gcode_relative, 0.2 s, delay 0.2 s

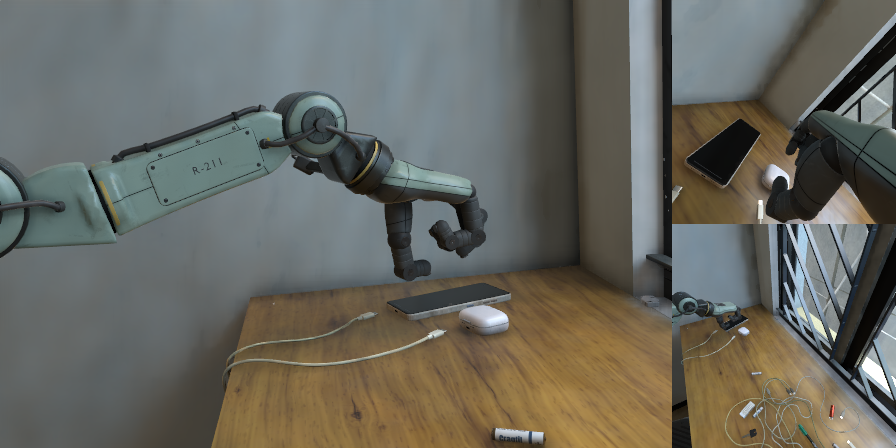R 596 -235 80, 21 -10 -97, 87 -43 23, 23, tips 22 27 129, 22 85 130, 8 52 88, -13 48 78. Camera -128 -731 302, 72 67 -18, 67 -74 -9

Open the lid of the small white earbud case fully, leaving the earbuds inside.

G91 G1 X3.9 Y-7.1 Z-11.6 A1.1 B2.0 C0.1 S26.0
